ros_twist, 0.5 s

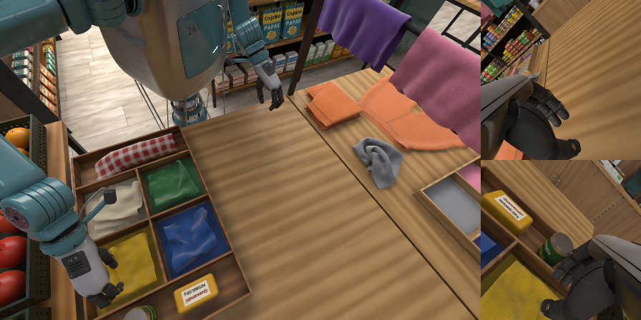R 370 -638 839, 0 0 -100, 84 -54 0, 31, tips 15 24 124, 21 70 125, 4 70 126. L 395 8 852, 9 -2 -100, -97 22 -9, 31, tips 15 -24 124, 21 -70 125, 4 -70 125. Base. Camera 602 -534 1379, -26 47 -85, 84 53 4

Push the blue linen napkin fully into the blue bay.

right_twist: {linear: {x: -0.030, y: 0.018, z: 0.060}, angular: {x: 0.00, y: 0.00, z: 0.00}}
right_gripper: {position: 0.031}
right_thumb: {thumb_x: 0.000, thumb_y: 0.000, thumb_z: 0.000}
right_index: {index_x: 0.000, index_y: 0.000, index_z: 0.000}
right_middle: {middle_x: 0.000, middle_y: 0.000, middle_z: 0.000}
left_twist: {linear: {x: 0.000, y: 0.000, z: 0.000}, angular: {x: 0.00, y: 0.00, z: 0.00}}
left_gripper: {position: 0.031}
left_thumb: {thumb_x: 0.000, thumb_y: 0.000, thumb_z: 0.000}
left_index: {index_x: 0.000, index_y: 0.000, index_z: 0.000}
left_middle: {middle_x: 0.000, middle_y: 0.000, middle_z: 0.000}
cmd_vel: {linear: {x: 0.000, y: 0.000}, angular: {z: 0.000}}
